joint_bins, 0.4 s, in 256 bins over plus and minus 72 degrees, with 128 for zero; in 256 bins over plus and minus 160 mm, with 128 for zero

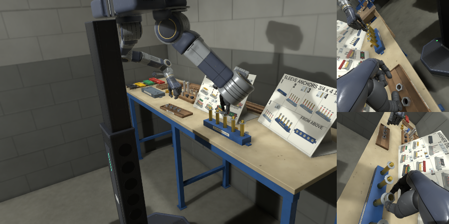R joints 50 46 -96 85 71 -53 -44, 442 -72 128, 0 -1 -100, 27 96 0, 9, tips 15 30 125, 16 64 126, 6 45 63, -10 41 57, -22 41 51. L joints 77 61 -105 63 107 -74 -110, 383 370 102, 0 0 -100, 0 100 0, 19, tips 17 -23 107, 17 -71 108, 6 -43 74, -10 -40 66, -21 -39 59. Torso joints 809. Base. Camera -357 -979 595, 43 83 -35, 87 -48 -8

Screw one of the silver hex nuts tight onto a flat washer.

145 106 122 146 66 128 197 0 128 128 128 128 128 128 128 128 128 128 129 127 128 129 127 128 128 128 128 128 128 128 51 128 128 128 128 128 128 128 128 128 128 128 128 128 128 128 128 128 128 128
